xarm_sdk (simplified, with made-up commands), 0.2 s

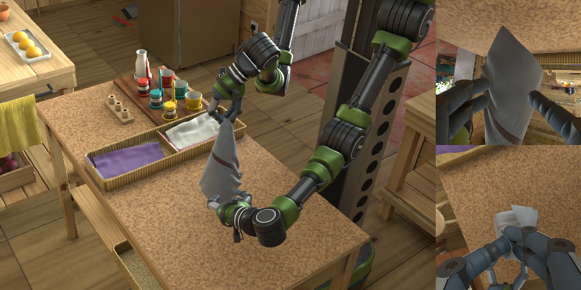R 562 53 351, 5 -15 -99, -97 22 -9, 0, tips 0 -4 142, 12 3 144, -12 4 145. L 612 166 166, -43 -80 -41, 88 -47 0, 44, tips 0 31 146, 12 -30 147, -12 -30 147. Base. Camera 1273 999 1183, -47 -63 -61, -82 57 3
right.set_servo_cartesian([561.8, 52.7, 351.3, -175.0, -7.8, -103.2])
right.set_gripper_position(0)
right.move_thumb(0.0, -4.0, 141.6)
right.move_index(11.5, 3.5, 144.0)
right.move_middle(-11.5, 4.3, 144.8)
left.set_servo_cartesian([612.3, 165.6, 166.5, -179.7, 66.1, 62.1])
left.set_gripper_position(298)
left.move_thumb(0.0, 31.3, 145.6)
left.move_index(11.5, -29.8, 147.0)
left.move_middle(-11.5, -30.1, 147.0)
base.move(0.0, 0.0, 0.0)

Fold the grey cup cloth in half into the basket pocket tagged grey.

right.set_servo_cartesian([560.7, 52.4, 352.4, -174.4, 0.8, -100.2])
right.move_thumb(0.0, 8.0, 134.9)
right.move_index(11.5, -6.8, 138.9)
right.move_middle(-11.5, -7.6, 138.9)
left.set_servo_cartesian([612.4, 165.6, 166.5, -179.7, 66.1, 62.0])
left.set_gripper_position(300)
left.move_thumb(0.0, 31.6, 145.6)
left.move_index(11.5, -30.1, 147.0)
left.move_middle(-11.5, -30.2, 146.9)
base.move(-0.1, 0.0, 0.0)
